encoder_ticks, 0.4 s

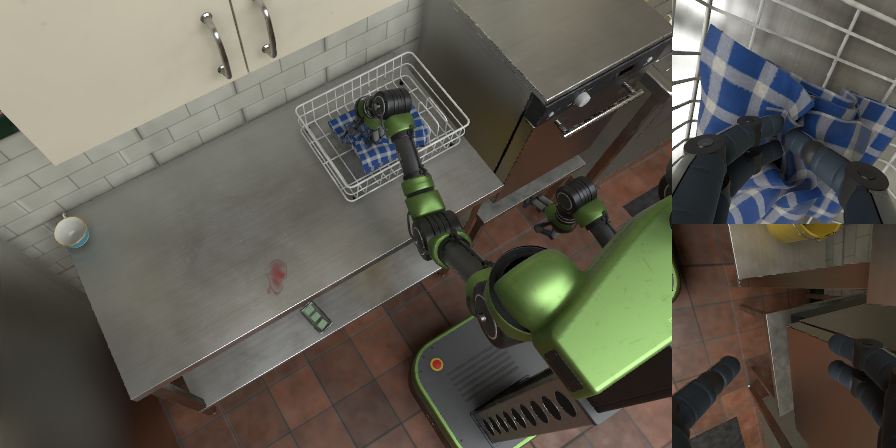R joints 1 -32 129 0 -107 -1, 312 -223 879, 50 0 -87, 87 0 50, 70, tips 0 -44 145, 12 43 147, -12 43 147. L joints -13 38 71 -19 -73 -152, 731 100 1020, 1 0 -100, 97 26 1, 0, tips 0 9 146, 12 -7 146, -12 -6 147. Torso joints 698. Camera 12 596 2360, 36 -19 -91, -51 -86 -3
2057,1689,3516,2047,826,2039,70,0,-44,145,12,43,147,-12,43,147,1895,2478,2860,1834,1218,319,0,0,9,146,12,-7,146,-12,-6,147,698

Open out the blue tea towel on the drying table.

2068,1663,3542,2056,865,2024,70,0,-44,145,12,43,147,-12,43,147,1893,2478,2883,1833,1199,312,0,0,-13,133,12,9,139,-12,10,138,698
